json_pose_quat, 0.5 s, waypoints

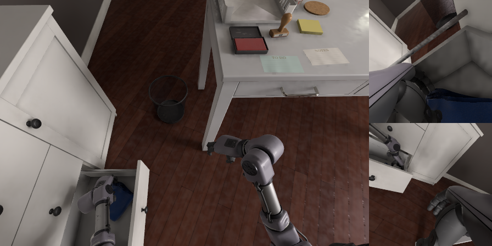R 355 -222 487, 0 0 -100, 76 64 0, 60, tips 15 9 125, 24 84 125, 5 84 125, -11 40 66, -27 37 60. L 462 307 169, -11 3 -99, -96 24 12, 41, tips 15 -19 124, 23 -74 125, 5 -75 125, -11 -40 66, -27 -38 59. Base. Head -20 62. Camera 220 -22 1145, 44 -16 -88, -34 -94 0
{"right": {"position": [0.355, -0.222, 0.487], "rotation": [0.002, -0.421, -0.907, 0.001], "gripper": 0.060, "thumb": [0.015, 0.009, 0.125], "index": [0.024, 0.084, 0.125], "middle": [0.005, 0.084, 0.125], "ring": [-0.011, 0.040, 0.066], "little": [-0.027, 0.037, 0.060]}, "left": {"position": [0.462, 0.307, 0.169], "rotation": [0.037, 0.613, -0.788, -0.047], "gripper": 0.041, "thumb": [0.015, -0.019, 0.124], "index": [0.023, -0.074, 0.125], "middle": [0.005, -0.075, 0.125], "ring": [-0.011, -0.040, 0.066], "little": [-0.027, -0.038, 0.059]}, "base": [0.000, 0.000, 0.000], "head": [-0.348, 1.083]}

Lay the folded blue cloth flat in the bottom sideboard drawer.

{"right": {"position": [0.355, -0.223, 0.487], "gripper": 0.061, "thumb": [0.016, 0.009, 0.125], "index": [0.024, 0.085, 0.125], "middle": [0.005, 0.085, 0.124], "ring": [-0.011, 0.040, 0.067]}, "left": {"position": [0.395, 0.316, 0.303], "rotation": [0.028, 0.614, -0.788, -0.033], "ring": [-0.012, -0.040, 0.066], "little": [-0.027, -0.037, 0.059]}, "head": [-0.350, 1.082]}
